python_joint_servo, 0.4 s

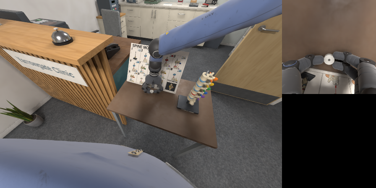R joints 114 0 -119 110 -55 13 94, 598 163 2, 0 0 -100, -24 97 0, 23, tips 0 -25 158, 15 20 160, -15 21 160. Torso joints 525. Base. Camera 125 31 575, 57 27 -78, 43 -90 0
arm.servo_j([1.996, 0.005, -2.073, 1.922, -0.969, 0.234, 1.638])
arm.gripper.move(0.023)
arm.move_thumb(0.000, -0.025, 0.158)
arm.move_index(0.015, 0.020, 0.160)
arm.move_middle(-0.015, 0.021, 0.160)
torso.move(0.525)
base.move(0.000, 0.000, 0.000)

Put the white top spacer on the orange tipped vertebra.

arm.servo_j([1.995, 0.005, -2.074, 1.923, -0.968, 0.233, 1.639])
arm.gripper.move(0.007)
arm.move_thumb(0.000, -0.020, 0.157)
arm.move_index(0.015, 0.017, 0.159)
arm.move_middle(-0.015, 0.018, 0.159)
